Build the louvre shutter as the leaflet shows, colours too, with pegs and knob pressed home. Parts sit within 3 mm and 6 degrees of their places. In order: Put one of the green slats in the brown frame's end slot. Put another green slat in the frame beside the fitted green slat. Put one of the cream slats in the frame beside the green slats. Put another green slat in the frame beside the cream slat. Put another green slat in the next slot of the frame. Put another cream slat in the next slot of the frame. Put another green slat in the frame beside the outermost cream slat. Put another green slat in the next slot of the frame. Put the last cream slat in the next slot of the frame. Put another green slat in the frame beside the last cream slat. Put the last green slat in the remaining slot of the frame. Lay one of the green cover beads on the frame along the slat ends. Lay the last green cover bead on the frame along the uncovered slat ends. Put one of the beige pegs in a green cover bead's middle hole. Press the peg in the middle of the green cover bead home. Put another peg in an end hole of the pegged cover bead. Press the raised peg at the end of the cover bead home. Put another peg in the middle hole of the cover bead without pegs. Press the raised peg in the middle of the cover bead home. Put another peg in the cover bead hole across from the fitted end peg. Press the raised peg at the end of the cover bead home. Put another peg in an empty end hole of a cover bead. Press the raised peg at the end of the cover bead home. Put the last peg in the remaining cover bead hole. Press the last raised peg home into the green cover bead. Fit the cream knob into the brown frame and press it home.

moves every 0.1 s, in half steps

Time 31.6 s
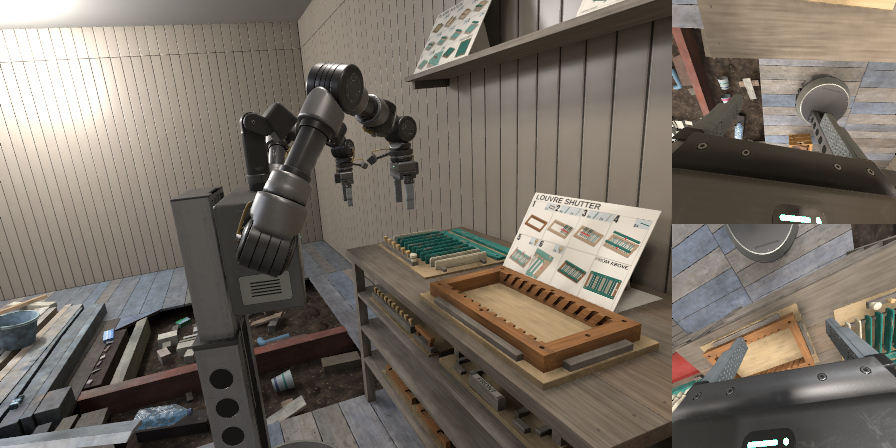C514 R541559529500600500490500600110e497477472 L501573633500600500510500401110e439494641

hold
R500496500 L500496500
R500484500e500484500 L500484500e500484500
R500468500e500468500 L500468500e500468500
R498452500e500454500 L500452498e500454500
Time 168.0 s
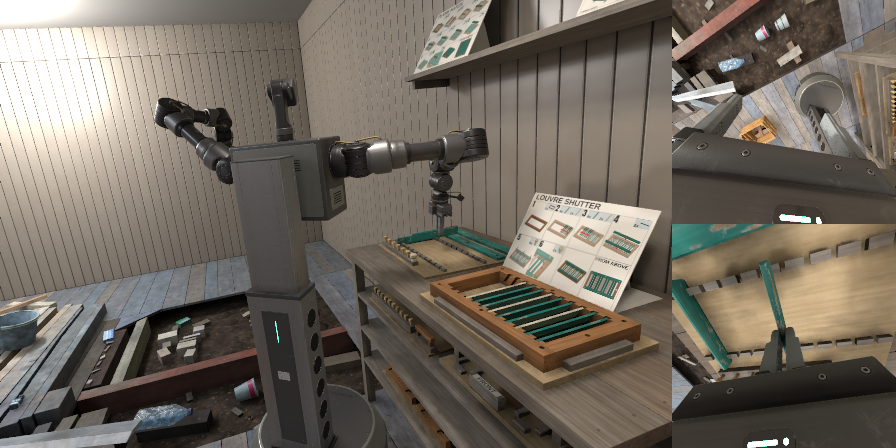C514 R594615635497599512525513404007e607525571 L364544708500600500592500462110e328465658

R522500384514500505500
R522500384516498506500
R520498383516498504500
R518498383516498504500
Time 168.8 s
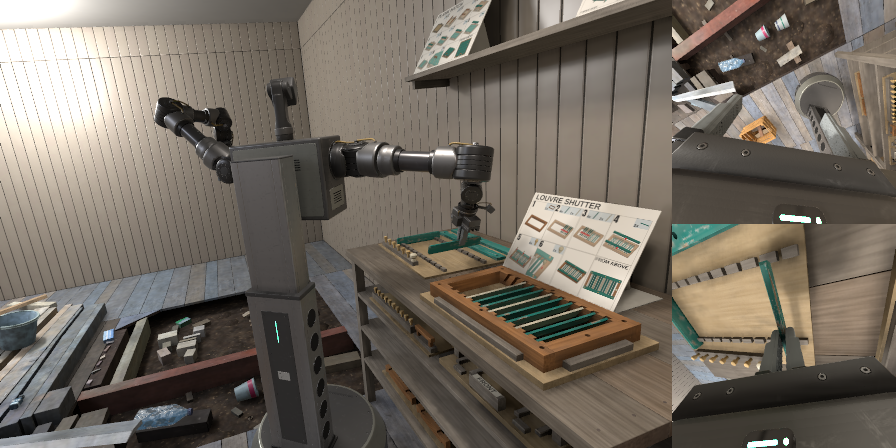C514 R601614593490594531526533409007e585533514 L364544708500600500592500462110e328464658

R504500380514500503500
R504498382516498504500e415502423
R504498382516498504500e418500436
R506498382516498504500e433494449
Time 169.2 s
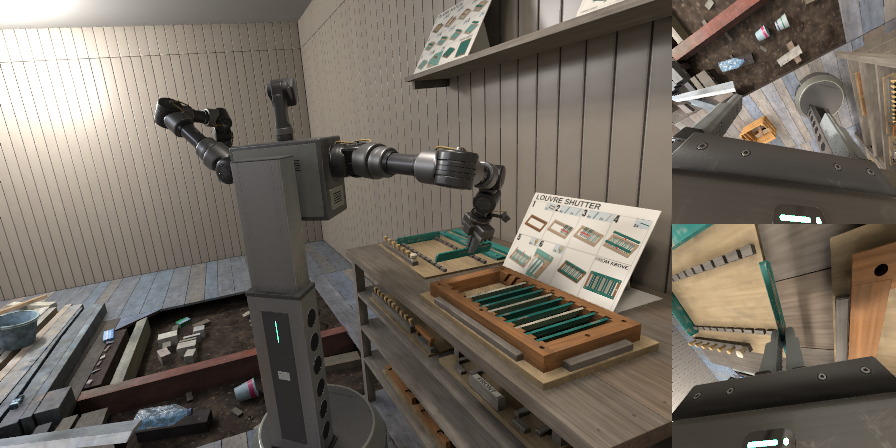C514 R602614570488590541525543413007e568533498 L364544708500600500592500462110e328465658

R508498380512500503500e445480462
R508500382510500503500e460476474
R508500380508498503500e476472483
R510498382510498503500e491474491
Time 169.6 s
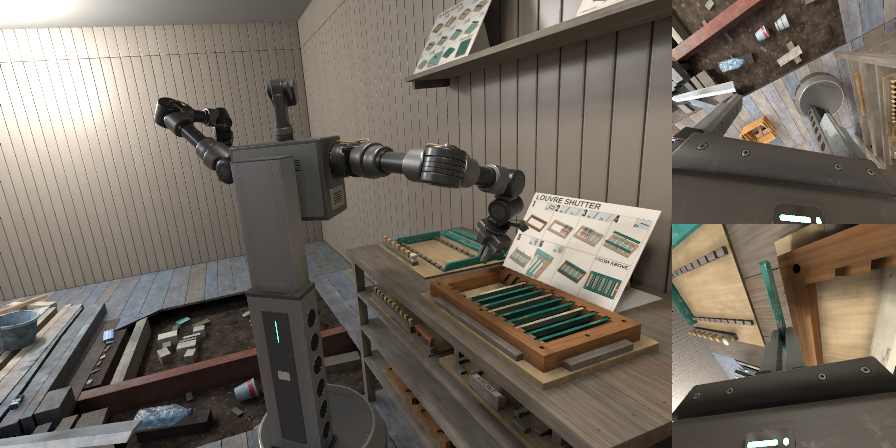C514 R604614544485586549525551418007e560529492 L364544708500600500592500462110e328465658

R514498383510500503500e504474502
R513502387508500503500e519476510
R512508405506500503500e529486515
R507514430504498502500
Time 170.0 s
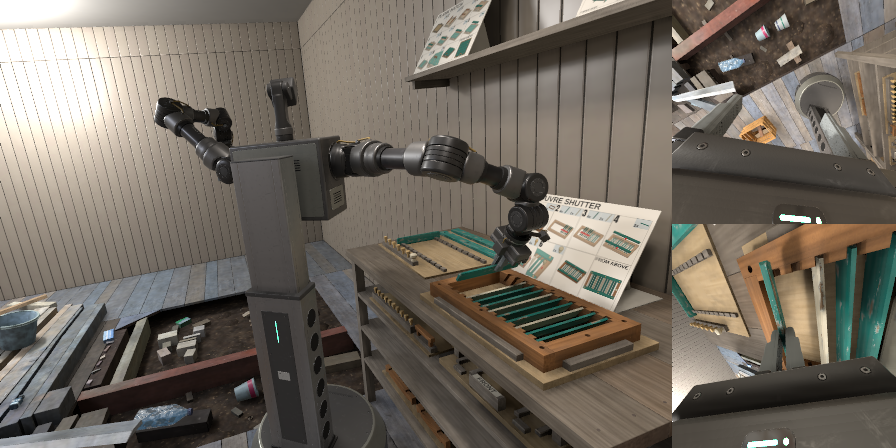C514 R606614525484583554524556421007e562524493 L364544708500600500592500462110e328465658

R504518462
R502518482
R501514494
R500508498
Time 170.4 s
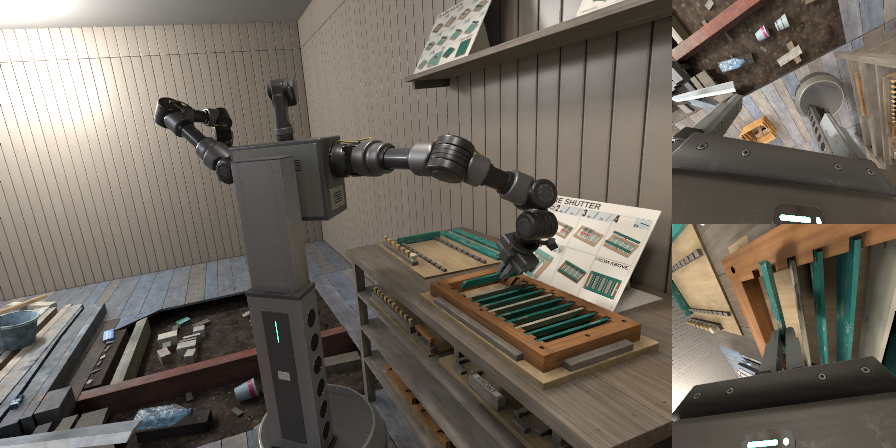C514 R607617517482582555524557422007e566526495 L365544708500600500592500462110e328465658

hold
hold
hold
R497512508
R493522511
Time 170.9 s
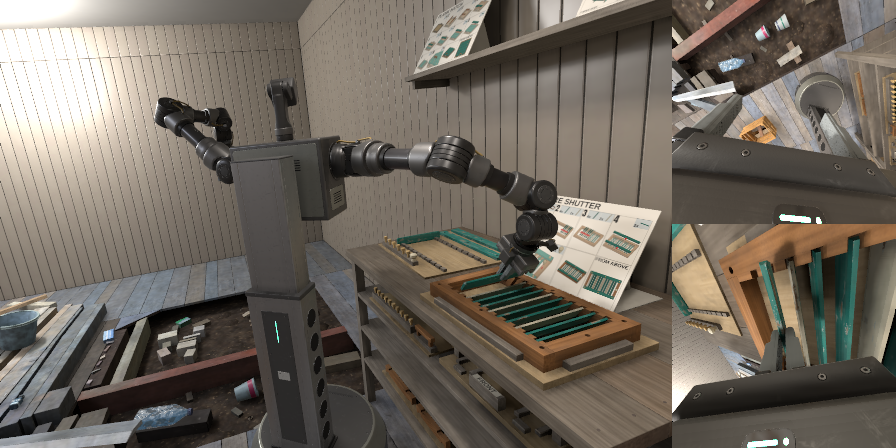C514 R607619517482582554524557422007e566526496 L364544708500600500592500462110e328465658

R492524515
R495522514
R496520516
R496522516
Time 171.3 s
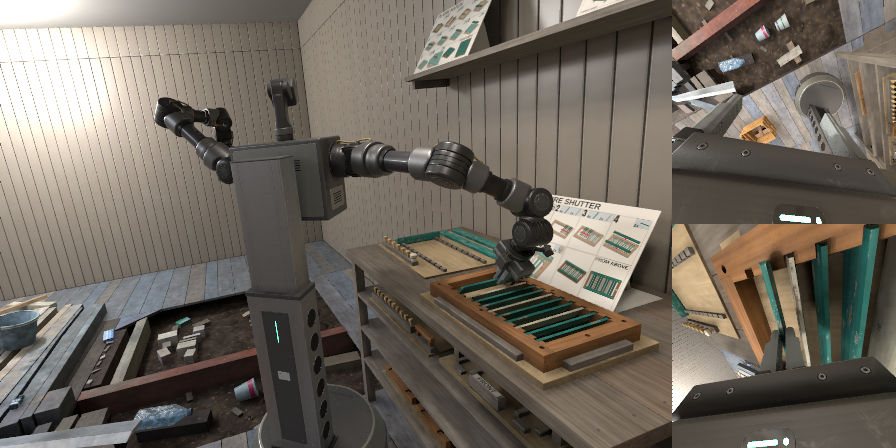C514 R606623520482582555524557422007e565530495 L364544708500600500592500462110e328465658

R494526518
R492530519
R494528518
R497520514
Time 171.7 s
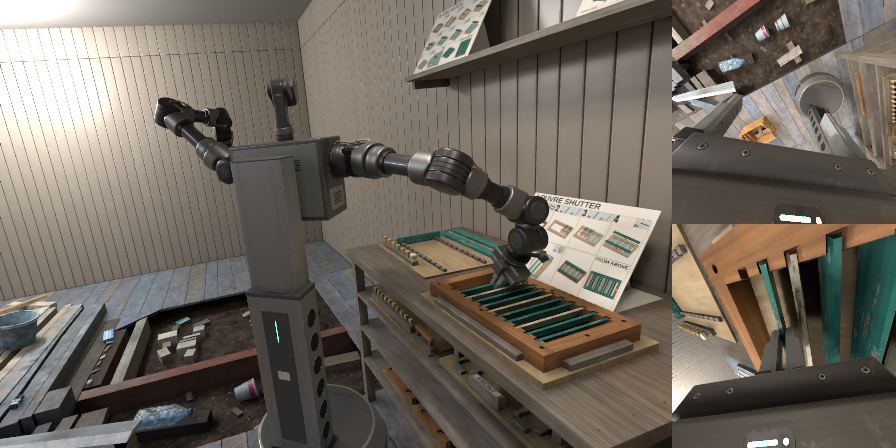C514 R605629524482582555524557422007e564534495 L364544708500600500592500462110e328465658

R497510508
hold
hold
R500500500
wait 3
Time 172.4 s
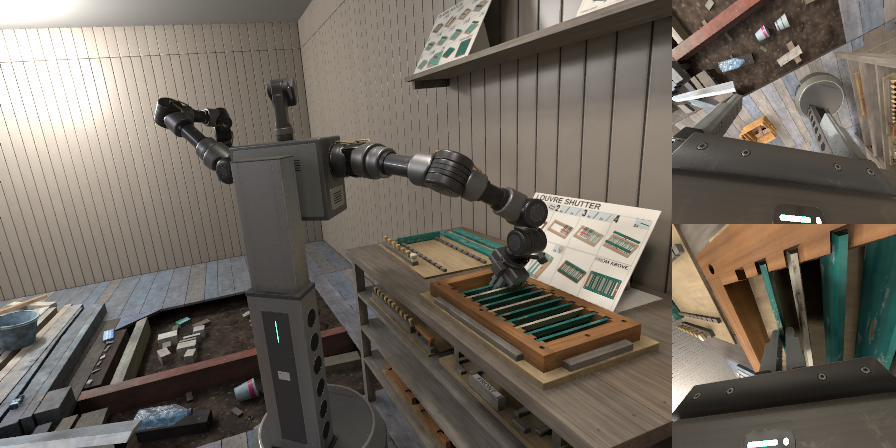C514 R604630524483582554524557422007e564534495 L364544708500600500592500462110e328465658

R500500500500500500510
R500500500500500500506
hold
hold
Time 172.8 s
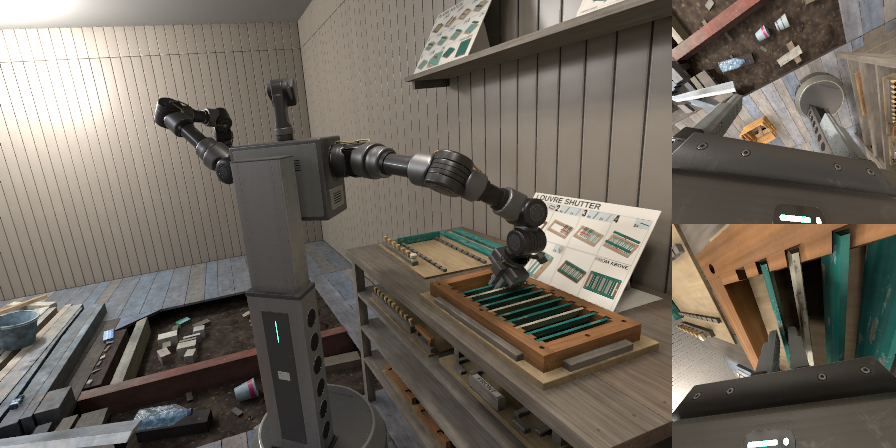C514 R604630525483582554524557422013e564534495 L364544708500600500592500462110e328465658

hold
R503490494
R503478488
R506460479
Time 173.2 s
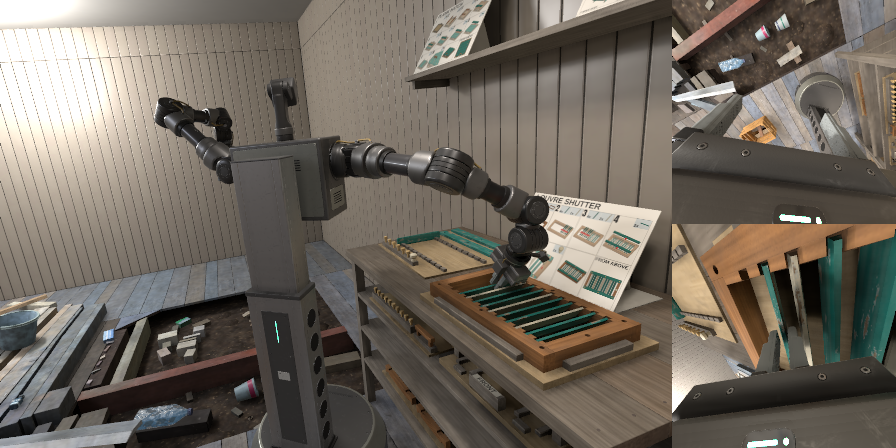C514 R605628523483582554524557422013e564533495 L365544708500600500592500462110e328465658

R507446473
R506442484
R499446506502500500504
R493462546500500500500
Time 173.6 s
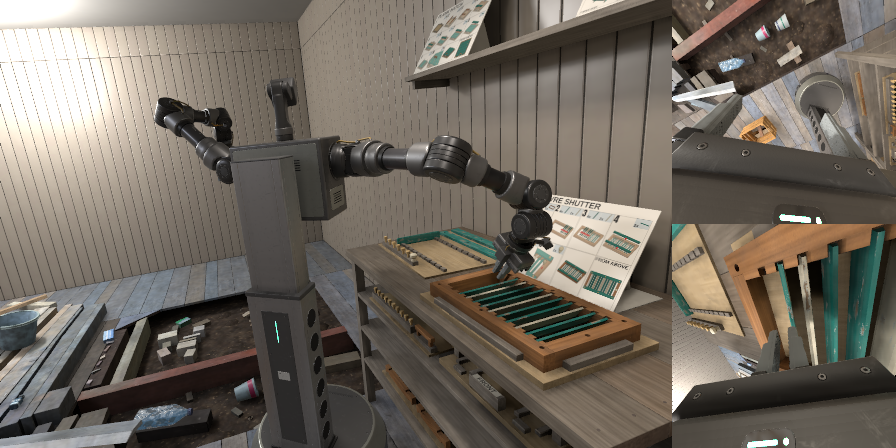C514 R606617521483582555524557422013e564525494 L364544708500600500592500462110e328465658

R490476579496502500509
R491492610492500497500e477524488
R494502618492500497505
R496508622492500497500
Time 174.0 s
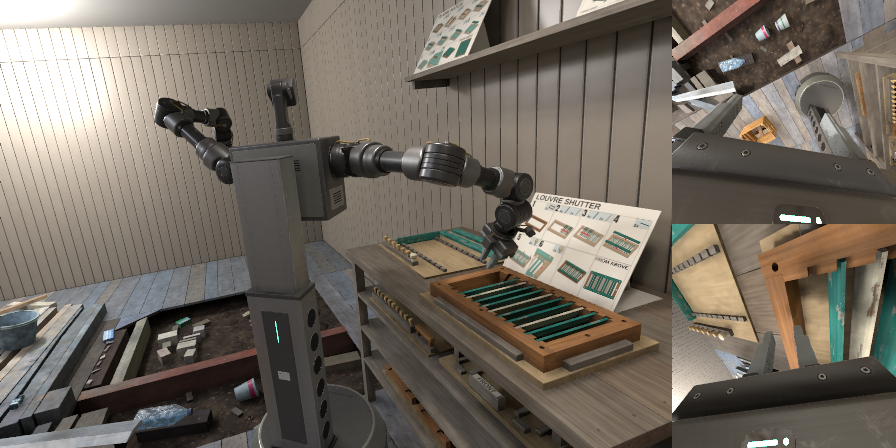C514 R604615542484585551525553419027e560528492 L364544708500600500592500462110e328465658

R496510622492502497503
R494508622490502497500e536532524
R492506622490502497500e549532533
R492504624488502497500e556522542
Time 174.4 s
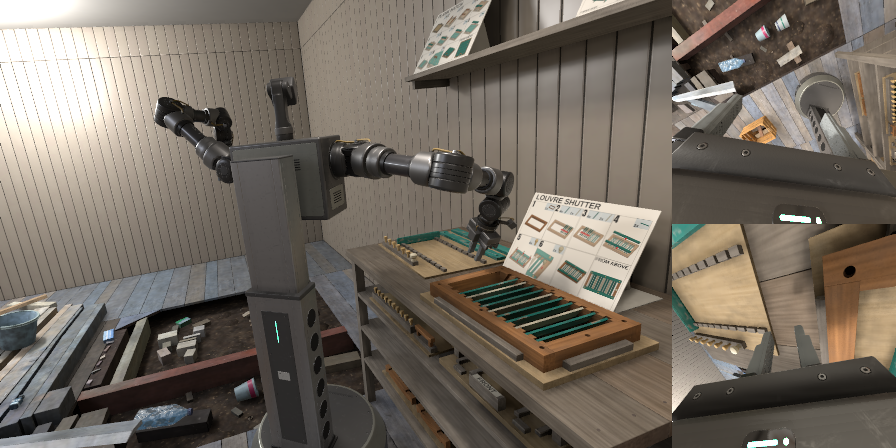C514 R603617565486588545525547415030e566534496 L364544708500600500592500462110e328464658

R492506620486502497500e571514555
R492504620486500497500e578506566
R492502622486500497500e586496581
R488502619484502496500e589492595
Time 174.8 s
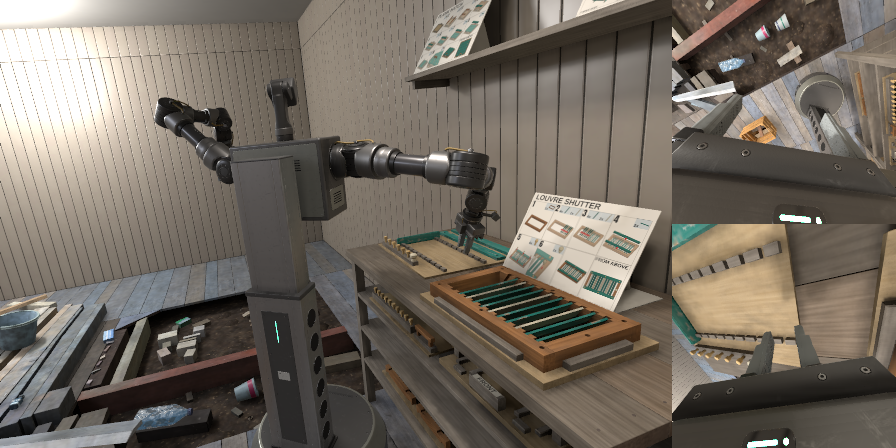C514 R601618589489592536525538411030e581535509 L365544708500600500592500462110e328465658

R486500621484502494500
R486498619484502494500
R484500619484500496500
R482500619484500496500
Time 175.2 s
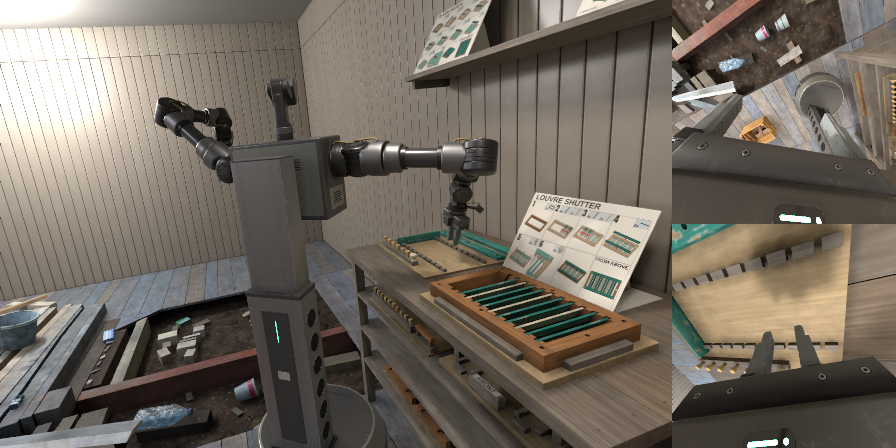C514 R598618612492596526525527407030e598530533 L364544708500600500592500461110e328465658

R480502619484502496500
R480500617484502494500
R478498616486502495500
R478498618486500495500
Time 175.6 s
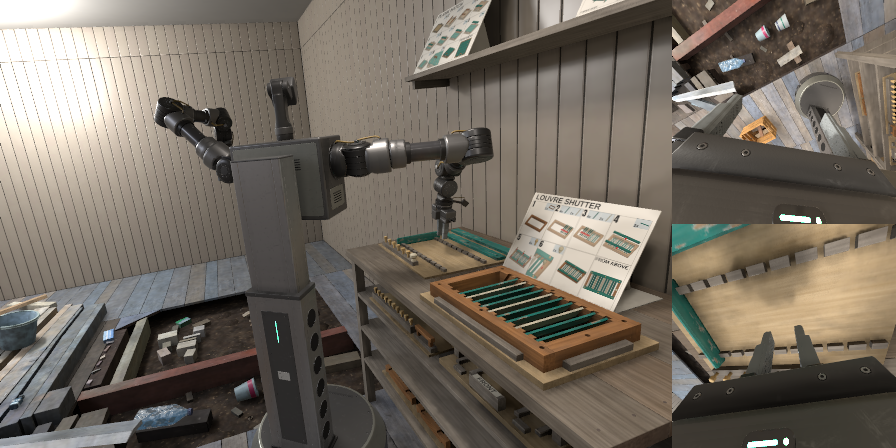C514 R594618632495598517525518405030e607524565 L365544708500600500592500461110e328464658

R480500621486502497500
R482500621486502497500e486478661
R484500621488502497500
R484498621490500497500
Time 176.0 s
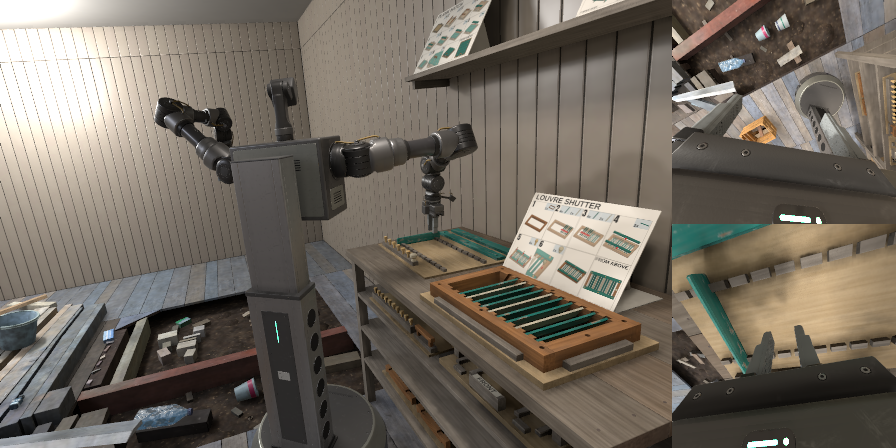C514 R590618658497600507524508403030e605521596 L365544708500600500592500462110e328465658

R484498621492500497500
R486502615492500497500
R489506611490500497500
R491518592492500497500
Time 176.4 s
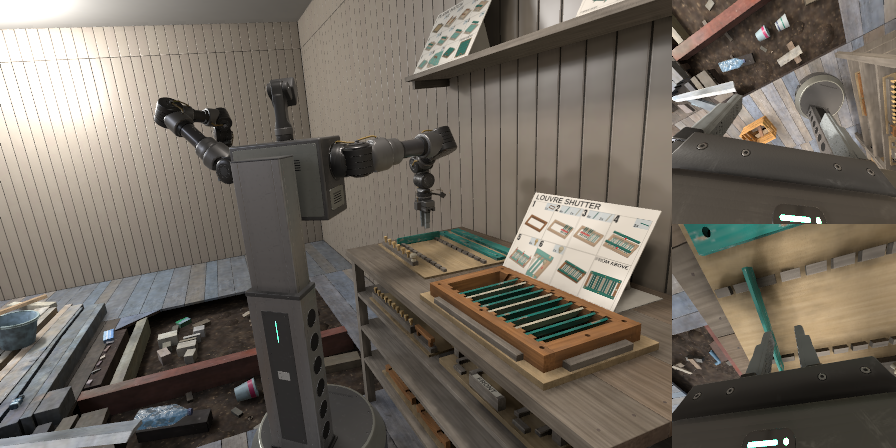C514 R587619680499600501524501403030e594522622 L364544708500600500592500462110e328465658

R493526566
R496530536
R498526516500500498500
R502518502
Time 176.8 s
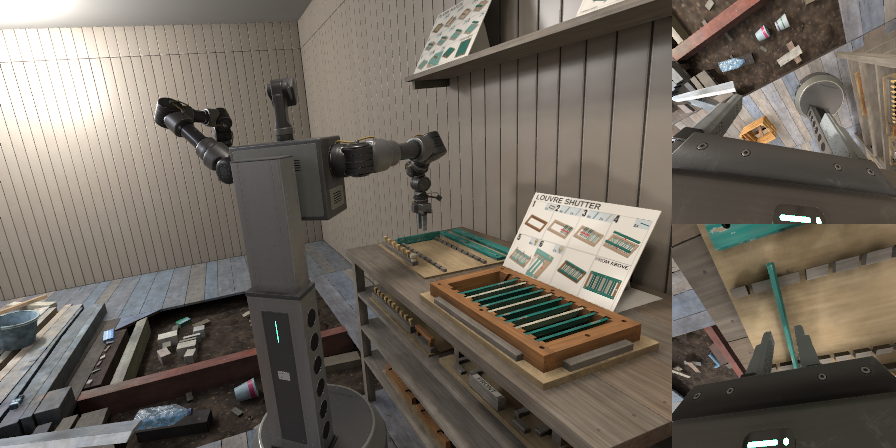C514 R586624687500600500524500403030e587526633 L364544708500600500592500462110e328465658

R502510500
R502504500
R500502500
hold
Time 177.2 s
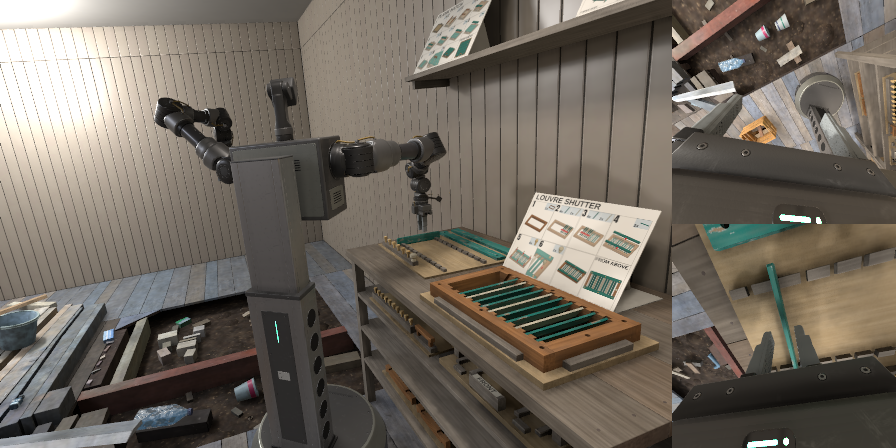C514 R587625687500600500524500403030e587527633 L364544708500600500592500462110e328465658

hold
hold
hold
R500518500
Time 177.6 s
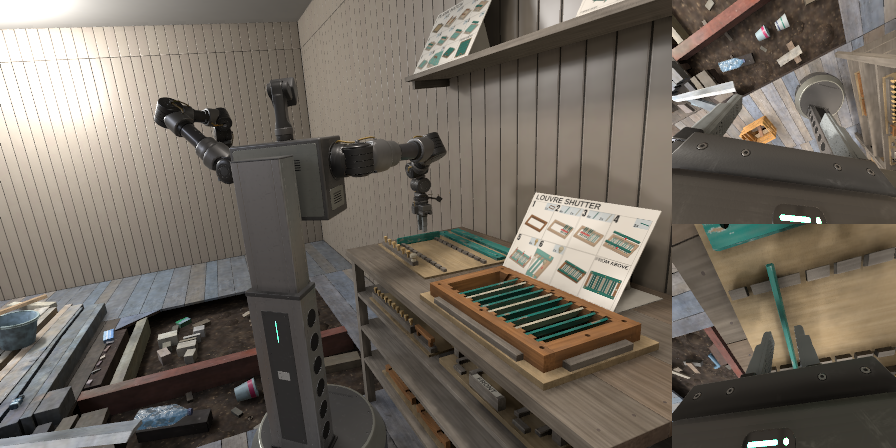C514 R587625687500600500524500403030e587527633 L364544708500600500592500462110e328465658

R500534500
R498542498
R500534498
R500520498
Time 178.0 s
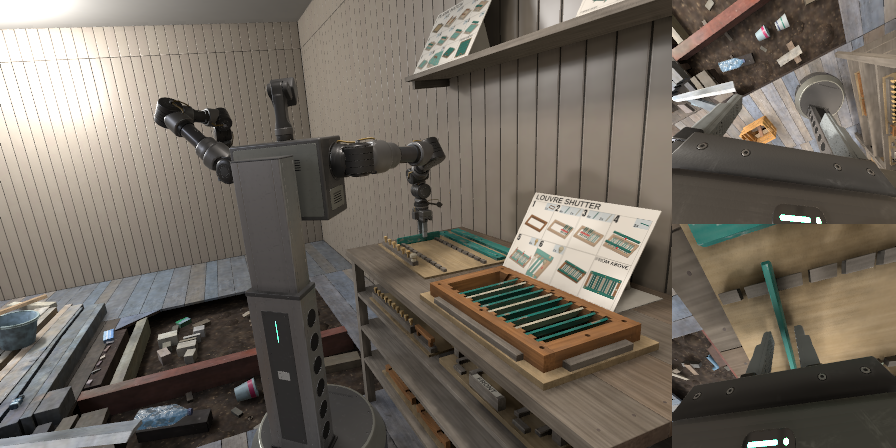C514 R587632687500600500524500403030e586531634 L364544708500600500592500462110e328465658

hold
hold
R500500500500500500470
R500500500
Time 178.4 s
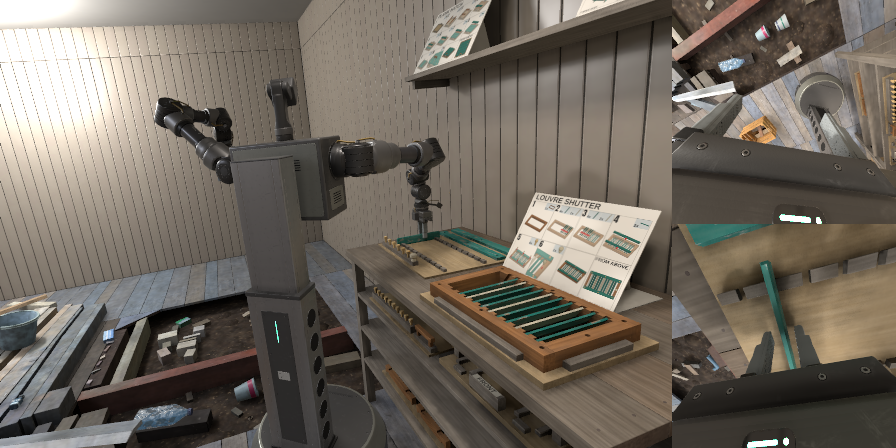C514 R587633687500600500524500403030e586532634 L364544708500600500592500462110e328465658

hold
hold
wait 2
R500494500
R500476500e502478496
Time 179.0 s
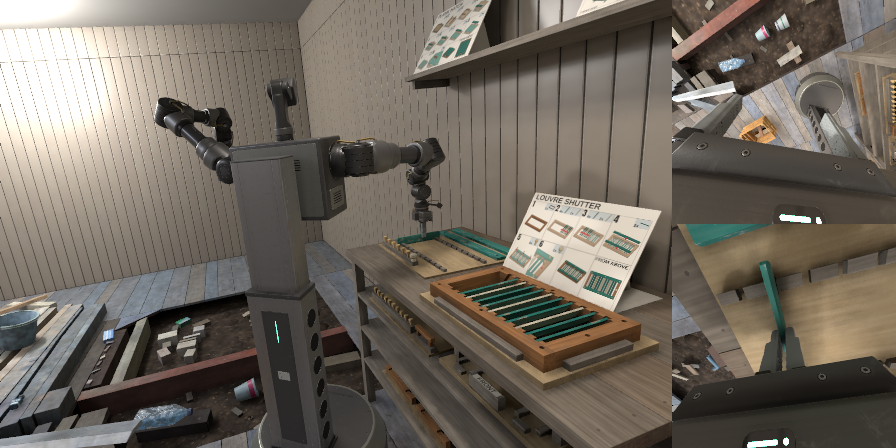C514 R587633687500600500524500403007e586532634 L364544708500600500592500462110e328465658

R500452500e507462495
R500426498e511450487
R501416492e514444481
R503430474502500502500
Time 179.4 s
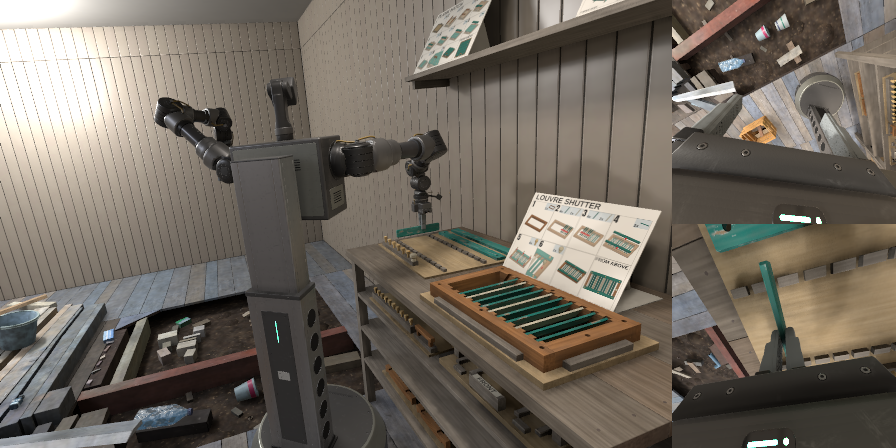C514 R587621686500600500524500403007e588523632 L364544708500600500592500462110e328465658

R505458452504500502500
R510482421506500503500
R512494399508500503500
R514500383508500503500
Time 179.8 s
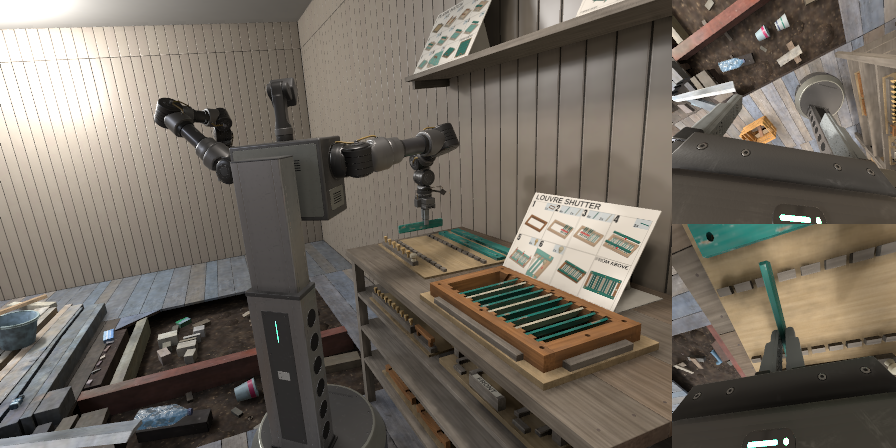C514 R588615676499600503524503403007e597519616 L364544708500600500592500462110e328465658

R512500379508500503500
R512498379508498503500
R514498381510498505500e530506356
R516500383512498505500e519512351
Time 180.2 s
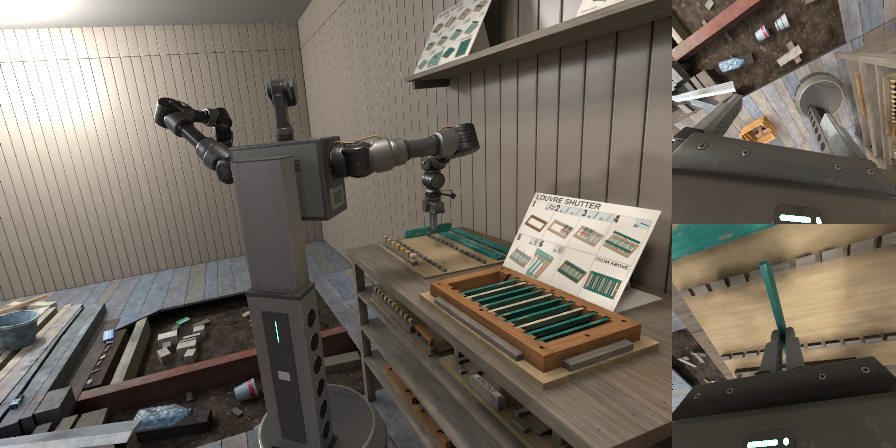C514 R591615650497599510525511404007e606520589 L364544708500600500592500462110e328465658

R518500381514500505500e508516340
R520500381516500504500
R522498382516498506500
R520500381516498506500
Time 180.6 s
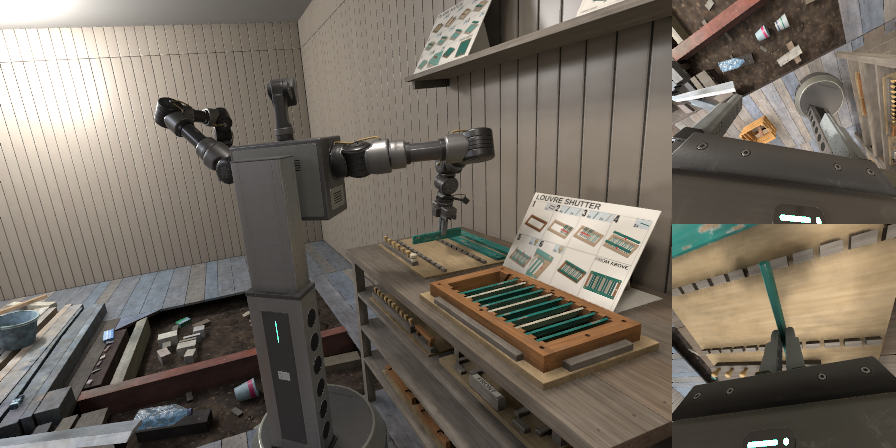C514 R595615627494598520525521405007e606525557 L365544708500600500592500461110e328465658

R520500383516498506500
R518500381516500504500
R516500381514498503500e419546349
R514498381514498503500
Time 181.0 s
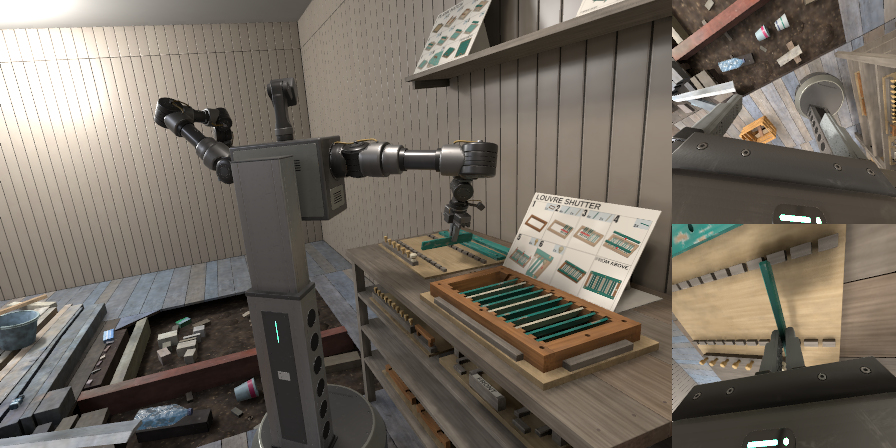C514 R599615604491595530525531409007e594533526 L365544708500600500592500462110e328465658

R514498383516498504500
R512500381514500505500
R512500381514500505500e410514413
R510498380514498505500e417506427
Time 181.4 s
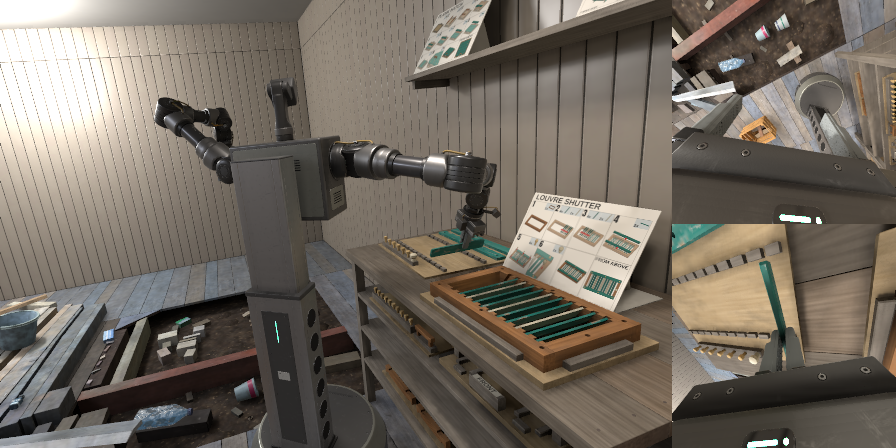C514 R601615584488592538525540412007e576538505 L364544708500600500592500462110e328465658

R508498380516498504500e424502438
R508498382514498503500e435488451
R506500380512500503500e444482460
R506498380510500503500e459476470
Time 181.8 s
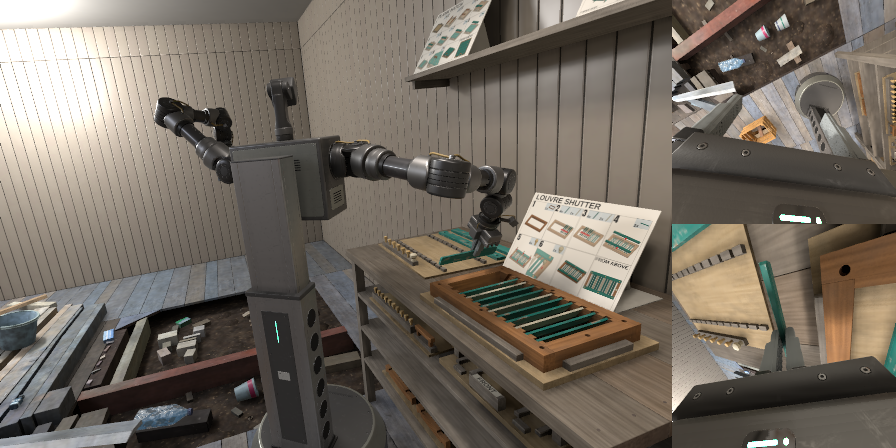C514 R603614558485587548525550417007e563536494 L364544708500600500592500462110e328465658

R504500378508500503500e470472477
R504500382508498503500e483470488
R503502386508498501500
R504508404508500501500
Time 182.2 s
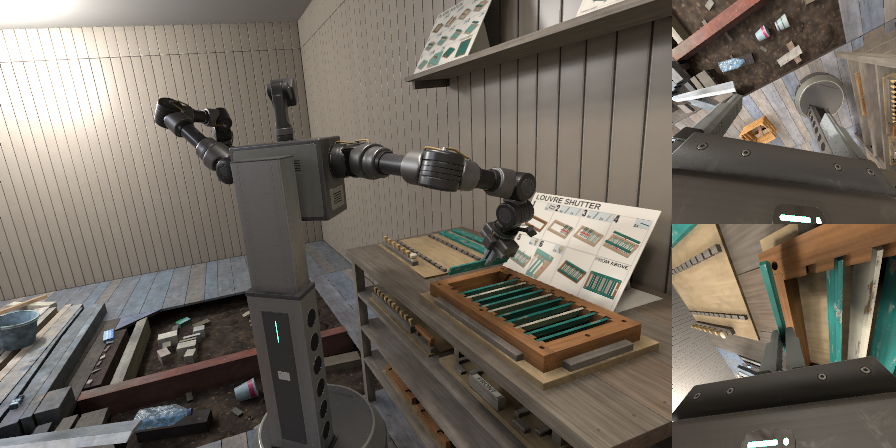C514 R604614538483584552524555420007e558531491 L364544708500600500592500462110e328465658

R503512430
R502518460502500502500
R502518482
R501514494
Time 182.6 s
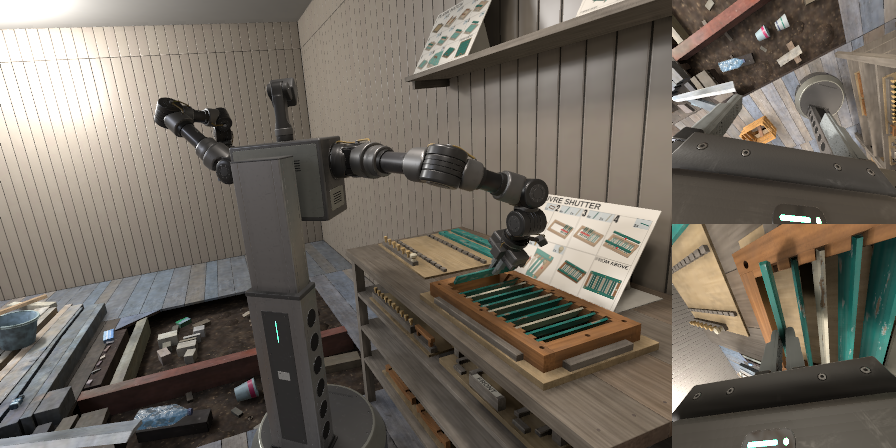C514 R604617525483582555524558422007e561530492 L364544708500600500592500462110e328465658

R500508498
hold
hold
hold
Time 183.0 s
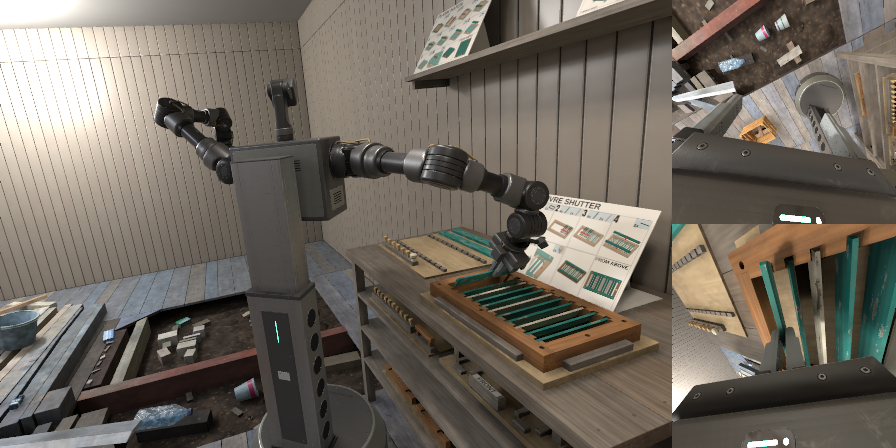C514 R604618525483582555524557422007e561530493 L364544708500600500592500462110e328465658

hold
R497510508
R495520514
R494524518
R495522514
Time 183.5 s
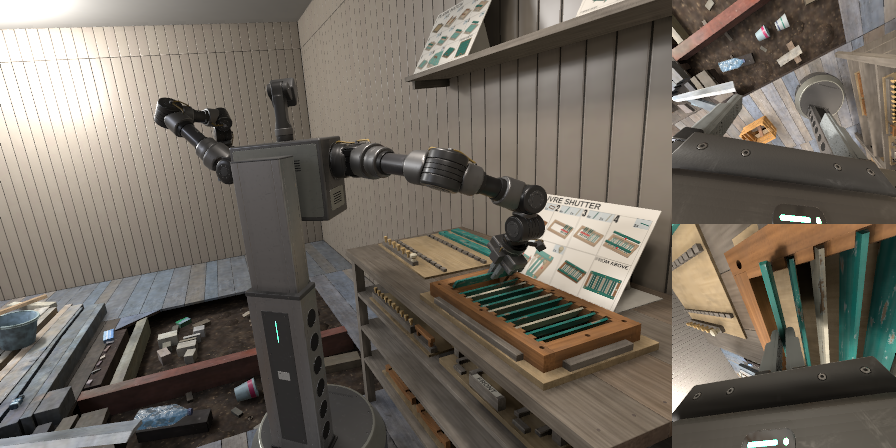C514 R604621527483582555524557422007e561532493 L364544708500600500592500462110e328465658

R495522514
R494522516
R494526518
R494530521
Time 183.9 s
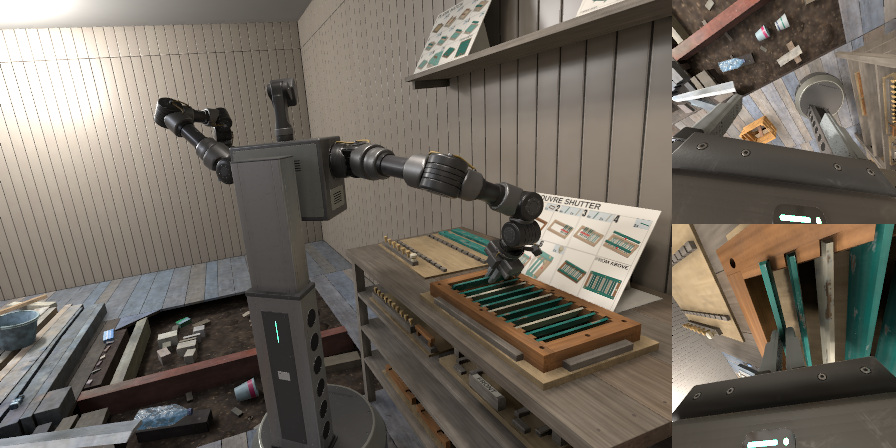C514 R603626530483582555524557422007e560536493 L364544708500600500592500462110e328465658

R494526520
R495520514
R497510506
hold
